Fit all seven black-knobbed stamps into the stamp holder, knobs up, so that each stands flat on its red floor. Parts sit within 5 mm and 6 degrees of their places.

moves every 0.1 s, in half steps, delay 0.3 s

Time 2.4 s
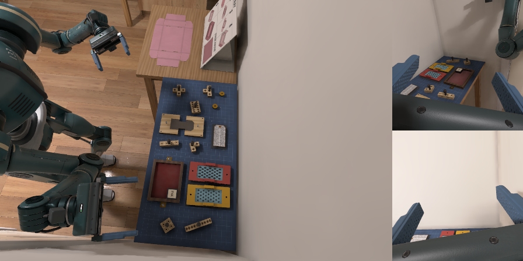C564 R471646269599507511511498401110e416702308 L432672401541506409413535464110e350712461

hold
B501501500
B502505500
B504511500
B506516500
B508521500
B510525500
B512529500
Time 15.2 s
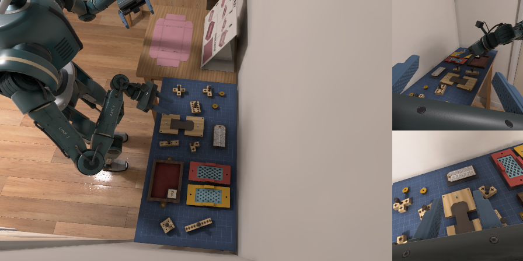C564 R483708374585550486484500401046e419696312 L450672459540506409413535464110e368712518

R558558576501488508500
R556562576501488508500
R553566571501488508500
R551566557501490506500
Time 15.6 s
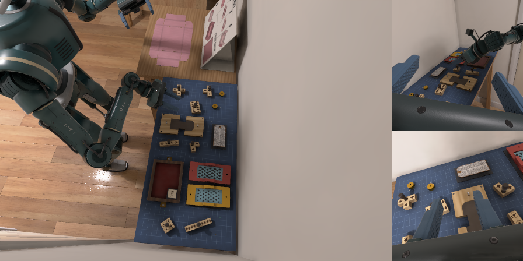C564 R494717386584554492491500400046e425699323 L450672459540506409413534464110e368712518

R542556536501494504500
R530544522500496502500
R515522508
hold
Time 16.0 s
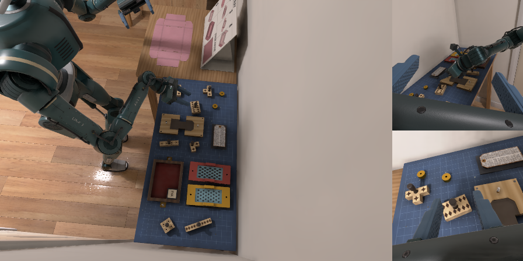C564 R505731400581558498497500400046e429702335 L450672459540506409413534464110e368712518

hold
R500500500
R502502500
R510512502
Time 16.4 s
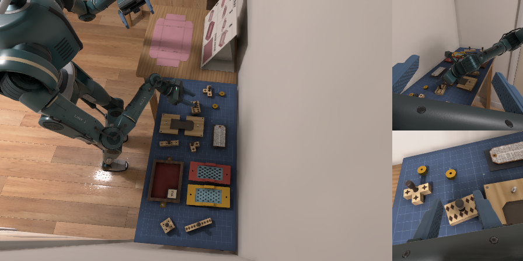C564 R508735401581559499498500400046e429702336 L450672459540506409413535464110e368712518

R517522505500500500493
R519530503
R516534500500500500491
R508530499
R502522500
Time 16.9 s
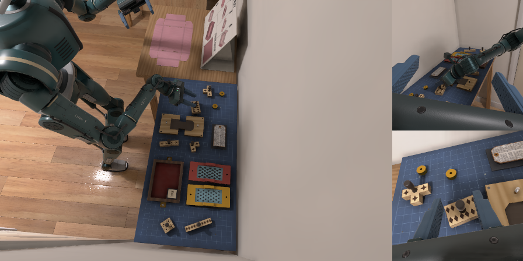C564 R510738402581559499498500400039e430703338 L450672459540506409413534464110e368712518

R500512500
hold
hold
R500500500500500500479
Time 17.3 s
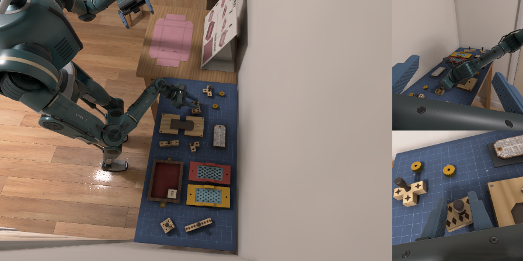C564 R512744402581559499498500400032e429704340 L450672459540506409413534464110e368712518

hold
hold
hold
R500500500500500500494
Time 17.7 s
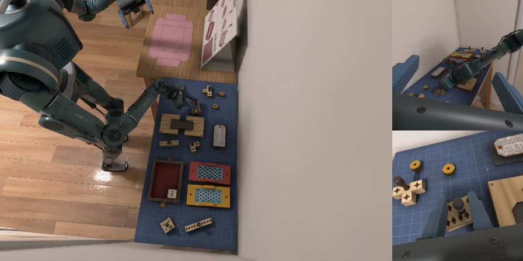C564 R512744402581559499498500400022e429704340 L450672459540506409413534464110e368712518

hold
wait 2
R498478500
R498452500
R497426492
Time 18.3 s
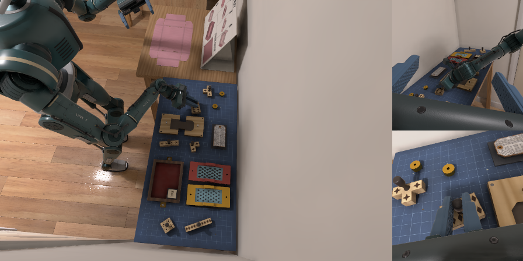C564 R512744402581559499498500400015e429704340 L450672459540506409413534464110e368712518

R493418479500502500500
R484436450500504500500
R474458421500506500500
R467478402500508500500e461492419
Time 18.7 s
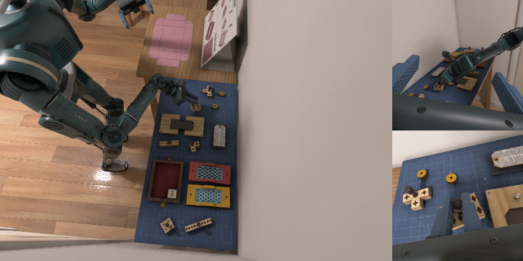C564 R511731400581559498498500400015e431700336 L450672459540506409413534464110e368712518

R466488400500508500500
R466494400500508500500
R468494396500508500500
R466494398500506500500
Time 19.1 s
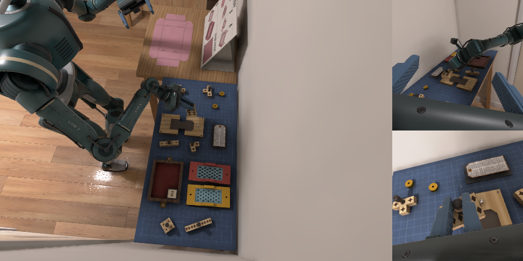C564 R505725381581559495493500400015e425697320 L450672458540506409413534464110e368712518

R465492402500506500500
R465494402498508500500
R469498402498508500500
R470504399500508500500
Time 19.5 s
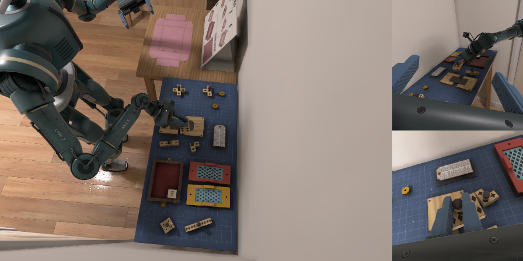C564 R496723357580559490488500401015e413690302 L450672459540506409413534464110e368712518

R468506398500508500500
R464508400500508500500
R462506401500508500500
R462508397500508500500
